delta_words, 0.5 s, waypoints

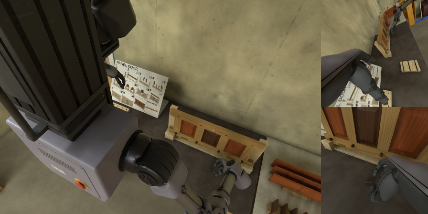R 337 1105 518, -47 88 12, 36 6 93, 13, tips 16 26 108, 23 66 110, 5 44 74, -11 40 66, -27 38 59. L -246 768 837, -1 100 0, -100 -1 -5, 96, tips 15 12 123, 26 -105 124, 5 -106 125, -16 -106 122, -40 -102 103. Base. Camera 1141, 2 74 67, 100 -2 0

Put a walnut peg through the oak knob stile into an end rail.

R left 9 down 16 away 18 ccw 17t500500500i500500500m500500500r500500500l500500500 L right 0
